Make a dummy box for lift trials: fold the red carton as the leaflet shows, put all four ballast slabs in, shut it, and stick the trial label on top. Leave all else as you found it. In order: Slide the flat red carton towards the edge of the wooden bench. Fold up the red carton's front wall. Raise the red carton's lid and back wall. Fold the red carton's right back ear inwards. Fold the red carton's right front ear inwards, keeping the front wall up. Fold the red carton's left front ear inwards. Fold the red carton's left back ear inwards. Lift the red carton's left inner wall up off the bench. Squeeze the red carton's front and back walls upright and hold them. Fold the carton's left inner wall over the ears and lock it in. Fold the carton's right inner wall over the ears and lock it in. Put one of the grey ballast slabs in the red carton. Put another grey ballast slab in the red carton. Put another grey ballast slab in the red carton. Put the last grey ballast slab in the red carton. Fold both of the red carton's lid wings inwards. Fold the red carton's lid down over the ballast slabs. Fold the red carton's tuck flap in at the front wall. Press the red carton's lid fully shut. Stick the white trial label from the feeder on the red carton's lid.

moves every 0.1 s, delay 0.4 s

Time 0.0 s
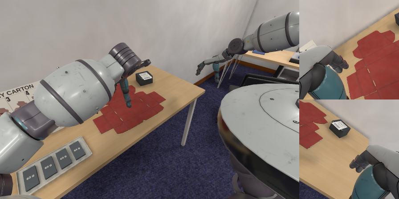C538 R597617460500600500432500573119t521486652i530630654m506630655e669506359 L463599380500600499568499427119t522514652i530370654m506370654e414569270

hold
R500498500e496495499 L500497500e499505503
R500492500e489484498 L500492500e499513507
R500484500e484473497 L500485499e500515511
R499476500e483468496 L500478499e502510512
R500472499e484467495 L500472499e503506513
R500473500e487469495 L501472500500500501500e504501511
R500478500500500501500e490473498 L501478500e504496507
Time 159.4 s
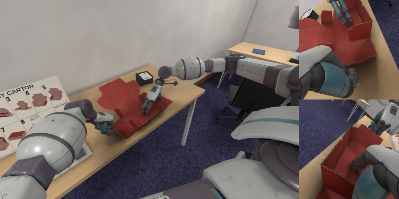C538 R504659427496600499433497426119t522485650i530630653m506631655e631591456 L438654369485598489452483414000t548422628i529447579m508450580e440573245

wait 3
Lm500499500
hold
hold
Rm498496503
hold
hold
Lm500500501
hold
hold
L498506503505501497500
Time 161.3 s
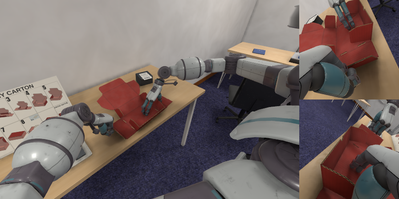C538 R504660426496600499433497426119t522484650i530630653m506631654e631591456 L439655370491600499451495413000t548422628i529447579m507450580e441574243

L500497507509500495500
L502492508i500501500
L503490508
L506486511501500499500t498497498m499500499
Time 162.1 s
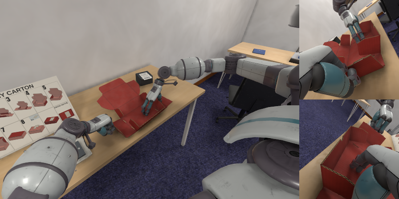C538 R504660426496600499433497426119t522484650i530630653m506631654e631591455 L442653373506596527453527416000t548423629i530448579m508450581e444578233

L519489526t498495495e495499514
L519493527t498495495e494500518
L519496526t498495495
L514501518
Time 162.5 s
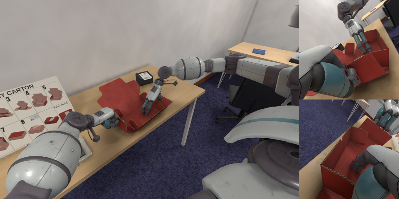C538 R504660426496600499433497426119t522484650i530630653m506630654e631591455 L447646379509594532454533418000t547422629i530447579m507450580e444577235

L505503506t498495496
L490507486t498495497
L477510467
Rt502507502 L469512456499500500500
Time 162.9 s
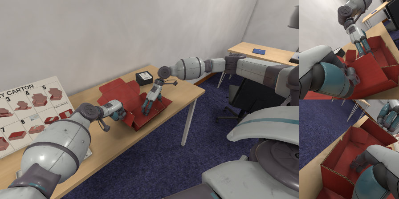C538 R504660426496600499433497426119t522484650i530630653m506631654e631591455 L457641390509594534454534418000t547421626i530447578m507450580e442577242

L469511454498501500500
Rm499496503 L472511455493502500500
L474511455489503501500t498496498e508487479
L476511455486503502500t500499501i499500500
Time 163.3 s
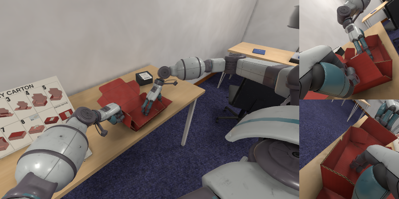C538 R504660426497600499433497426119t523484650i530630653m506631654e631591456 L453643382509594534454534418000t547421626i530447578m507450580e443577237

L477511456485503502500t500500501
L483509469488502501500
Rm499497502 L490505488t500499500
L496503500
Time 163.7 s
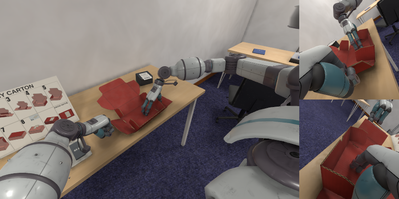C538 R504660426496600499433497426119t522484650i530630653m506630655e631591455 L443646364509596527452528417000t547421626i530447578m507450580e447574225

hold
Lt499498499
hold
Li500501499
